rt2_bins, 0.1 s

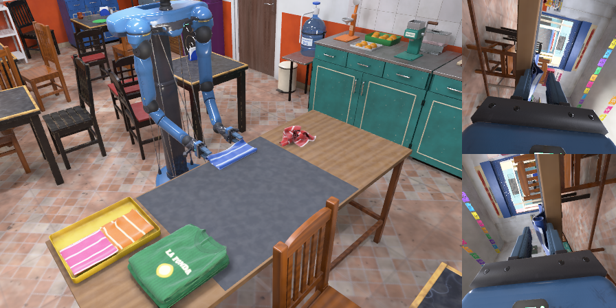R 517 -119 818, 100 0 0, 0 0 -100, 32. L 518 130 819, 100 0 0, 0 0 100, 32. Base. Camera 1932 -1106 1981, -64 52 -56, 65 76 -3

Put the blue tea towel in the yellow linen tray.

0 126 128 128 128 128 128 168 126 128 128 128 128 128 167 128 128 128
